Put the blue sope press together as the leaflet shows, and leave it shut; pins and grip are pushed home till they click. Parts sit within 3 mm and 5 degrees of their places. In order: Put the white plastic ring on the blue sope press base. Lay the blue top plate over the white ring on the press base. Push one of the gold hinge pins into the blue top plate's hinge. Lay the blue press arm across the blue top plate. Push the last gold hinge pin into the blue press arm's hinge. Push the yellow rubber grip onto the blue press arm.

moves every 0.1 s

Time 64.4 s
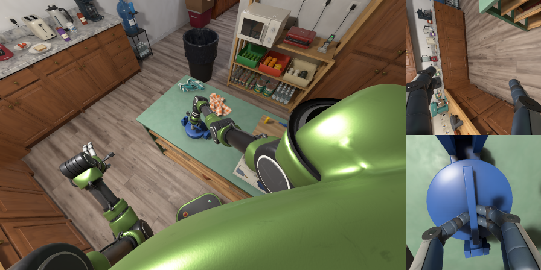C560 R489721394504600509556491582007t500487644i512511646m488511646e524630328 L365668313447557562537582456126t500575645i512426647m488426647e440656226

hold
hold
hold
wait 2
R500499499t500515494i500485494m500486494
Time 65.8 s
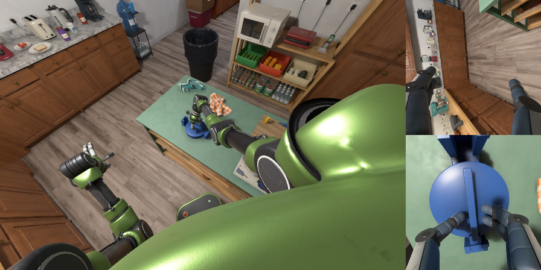C560 R489717394503600509556491582032t500474645i512524647m488523647e525632326 L365668313447558562537582456126t500575645i512426647m488426647e440656226

R515464492513498503500
R525466487519498504500
R534468484522497505500
R542469481524496505500
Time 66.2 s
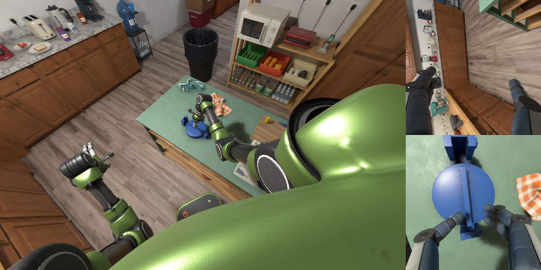C560 R495707392499597525555480581035t500473645i512526647m488526647e532645310 L365668313447557562537582456126t500575645i512426647m488426647e440656226

R546469479525496504500
R549468477525495503500
R551467477524494502500
R548466478520493501500
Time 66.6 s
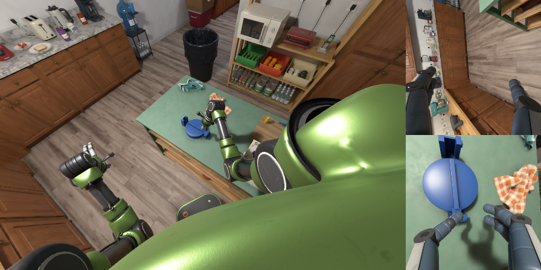C560 R507699387494589546553464577036t500473645i512526647m488526647e541654289 L365668313447557562537582456126t500575645i512426647m488426647e440656226

R543467480516493499500
R535471484511493498500
R528476487506494497500
R519483492503496497500
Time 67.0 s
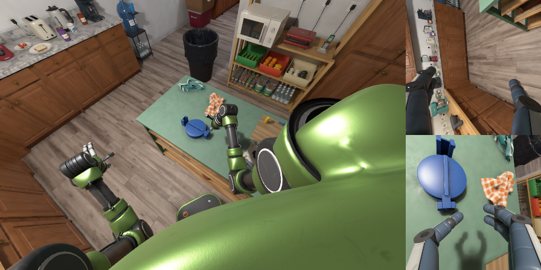C560 R520688382490579560546451574036t500473645i512526647m488526647e544656278 L365668313447557562537582456126t500575645i512426647m488426647e440656227

hold
hold
hold
hold
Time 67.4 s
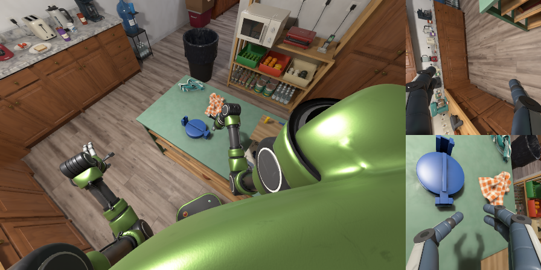C560 R523685381490579561544449574036t500473645i512526647m488526647e545656277 L365668313447557562537582456126t500575645i512426647m488426647e440656226

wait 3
R501500499
hold
hold
B498499502
B490496508
B477490518
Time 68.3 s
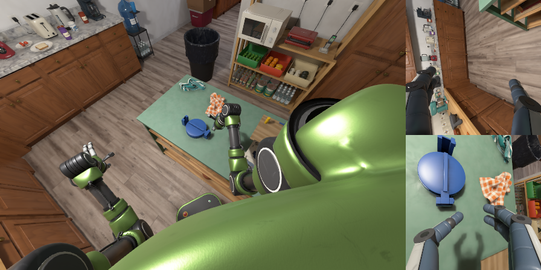C560 R524686380490579560544449574036t500473645i512526647m488526647e545656276 L366669313447558562538582456126t500575645i512426647m488426647e440656226

B464484529
B454478537
B447475543
B443473546
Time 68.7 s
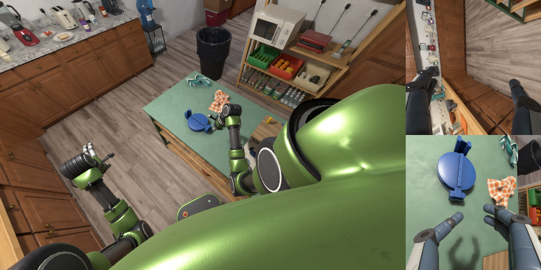C560 R524685380490579561544449574036t500473645i512526647m488526647e544656278 L366668313447557562537582457126t500575645i512426647m488426647e439656229

B443473546
B448475543
B456479537
B467485528
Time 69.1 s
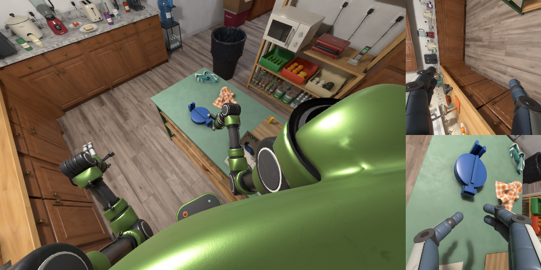C560 R522685382490579561544449574036t500473645i512526647m488526647e543656279 L364667314447557562537582457126t500575645i512426647m488426647e438656228

B479491517
hold
hold
hold
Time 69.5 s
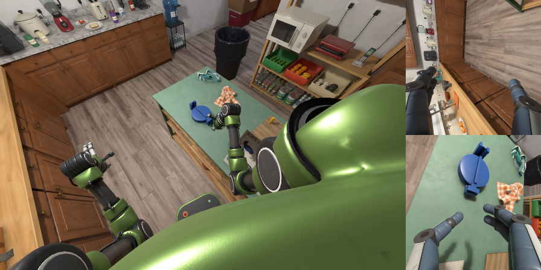C560 R523686381490579561544449574036t500473645i512526647m488526647e544656278 L365668314447557562537582456126t500575645i512426647m488426647e439656227

hold
hold
hold
hold
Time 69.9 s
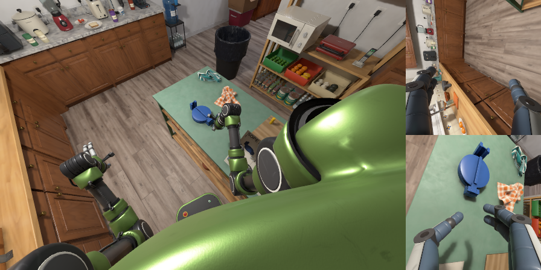C560 R523686381490579561544449574036t500473645i512526647m488526647e545656277 L365668313447558562537582456126t500575645i512426647m488426647e440656226

hold
hold
hold
hold
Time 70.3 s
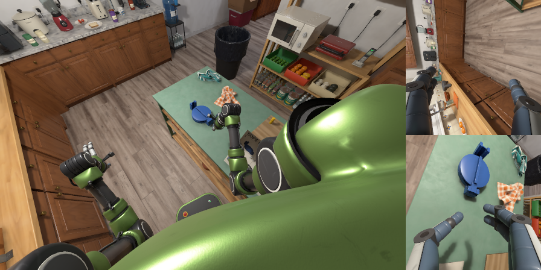C560 R523686381490579561544449574036t500473645i512526647m488526647e545656277 L365668313447558562537582456126t500575645i512426647m488426647e440656226

hold
R501499498
hold
L501500499
